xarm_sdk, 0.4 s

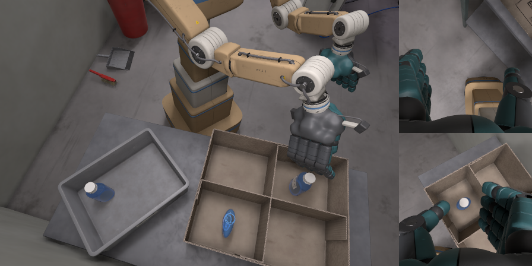R 800 -37 305, 57 9 -82, 22 -98 5, 63, tips 0 -46 180, 43 42 184, 14 42 184, -14 42 184, -43 42 184. L 595 241 189, 26 -1 -97, 0 -100 1, 156, tips 0 97 180, 43 -93 183, 14 -93 183, -14 -93 183, -43 -93 183. Camera 826 -453 953, -39 20 -90, 50 87 -2
right.set_servo_cartesian([800.0, -36.6, 305.1, 176.6, -35.0, 14.5])
right.set_gripper_position(340)
right.move_thumb(0.0, -46.2, 180.1)
right.move_index(42.7, 42.3, 183.6)
right.move_middle(14.2, 42.3, 183.6)
right.move_ring(-14.2, 42.3, 183.6)
right.move_little(-42.7, 42.3, 183.6)
left.set_servo_cartesian([595.5, 240.9, 189.3, 179.7, -15.0, 0.0])
left.set_gripper_position(850)
left.move_thumb(0.0, 96.6, 180.2)
left.move_index(42.7, -93.4, 183.4)
left.move_middle(14.2, -93.4, 183.4)
left.move_ring(-14.2, -93.4, 183.4)
left.move_little(-42.7, -93.4, 183.4)

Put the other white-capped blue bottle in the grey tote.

right.set_servo_cartesian([800.3, -36.5, 267.5, 176.6, -35.1, 14.5])
right.set_gripper_position(339)
right.move_thumb(0.0, -45.6, 180.1)
right.move_index(42.7, 42.4, 183.6)
right.move_middle(14.2, 42.4, 183.6)
right.move_ring(-14.2, 41.6, 183.5)
right.move_little(-42.7, 42.4, 183.6)
left.set_servo_cartesian([595.2, 241.2, 151.1, 179.7, -15.0, 0.0])
